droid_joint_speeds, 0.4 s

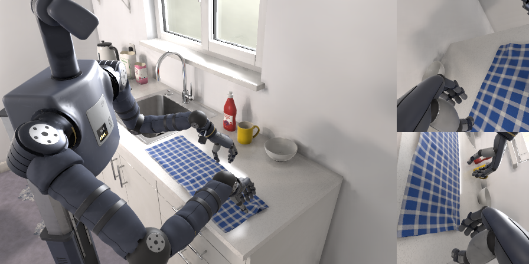R joints 56 22 -79 88 57 -42 -38, 552 42 1017, 45 1 -89, -5 100 -1, 34, tips 15 22 125, 21 71 125, 4 71 125, -12 72 121, -28 74 109. L joints -1 30 -7 118 13 -77 23, 470 301 1012, 0 7 -100, -100 -9 0, 34, tips 15 -22 124, 21 -71 125, 4 -71 125, -12 -72 121, -28 -74 109. Torso joints 907. Camera 498 -744 1789, -11 85 -52, 99 11 -3

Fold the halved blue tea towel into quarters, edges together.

[-0.03, 0.01, 0.07, -0.04, 0.53, -0.32, 0.16, 0.64, 0.000, 0.000, 0.000, 0.000, 0.000, 0.000, 0.000, 0.000, 0.000, 0.000, 0.000, 0.000, 0.000, 0.000, 0.000, 0.00, 0.00, 0.00, 0.00, 0.00, 0.00, 0.00, 0.64, 0.000, 0.000, 0.000, 0.000, 0.000, 0.000, 0.000, 0.000, 0.000, 0.000, 0.000, 0.000, 0.000, 0.000, 0.000, 0.000]
